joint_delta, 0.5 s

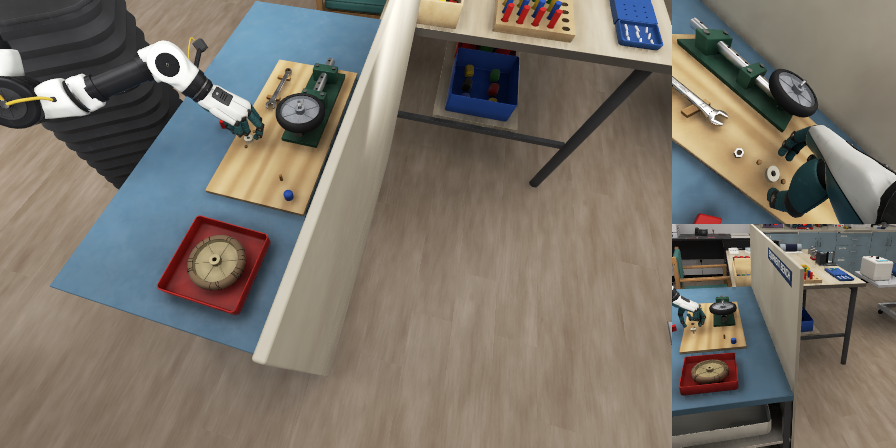R joints -11 34 110 8 -66 44, 396 -418 46, 0 0 -100, 88 -47 0, 47, tips 15 16 124, 23 77 125, 7 78 125, -10 40 66, -21 39 59. Torso joints 380. Base. Camera 465 -1047 647, 12 44 -89, 96 -29 -2

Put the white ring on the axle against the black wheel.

R502498498500500498513t500479501i495522501m498470470r500500500l500500500 B500500500
